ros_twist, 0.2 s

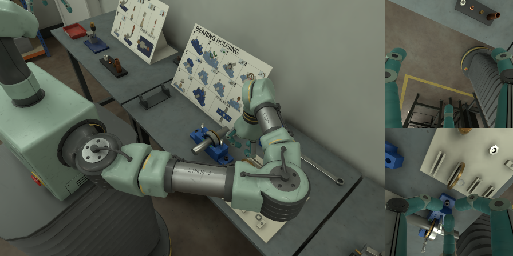R 423 -378 107, 0 1 -100, -98 19 0, 22, tips 0 -19 132, 16 9 132, -16 9 132. L 378 554 325, 0 0 -100, 65 -76 0, 142, tips 0 82 147, 71 -41 147, -71 -41 147. Base. Camera -93 -565 792, 52 41 -75, 62 -78 0

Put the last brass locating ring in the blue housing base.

right_twist: {linear: {x: -0.009, y: -0.071, z: -0.041}, angular: {x: 0.00, y: 0.00, z: 0.00}}
right_gripper: {position: 0.021}
right_thumb: {thumb_x: 0.000, thumb_y: 0.000, thumb_z: 0.000}
right_index: {index_x: 0.000, index_y: 0.000, index_z: 0.000}
right_middle: {middle_x: 0.000, middle_y: 0.000, middle_z: 0.000}
left_twist: {linear: {x: 0.000, y: 0.000, z: 0.000}, angular: {x: 0.00, y: 0.00, z: 0.00}}
left_gripper: {position: 0.142}
left_thumb: {thumb_x: 0.000, thumb_y: 0.000, thumb_z: 0.000}
left_index: {index_x: 0.000, index_y: 0.000, index_z: 0.000}
left_middle: {middle_x: 0.000, middle_y: 0.000, middle_z: 0.000}
cmd_vel: {linear: {x: 0.000, y: 0.000}, angular: {z: 0.00}}
